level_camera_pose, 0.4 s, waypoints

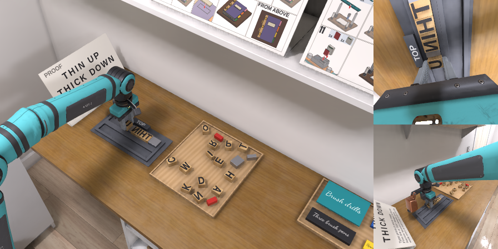R -227 1097 983, 0 100 0, -58 0 -81, 33. Base. Camera 1137, 0 75 67, 100 -1 0
R443774496500600500442500419033 B500500500

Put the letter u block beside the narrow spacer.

R443776496500600500442500419028
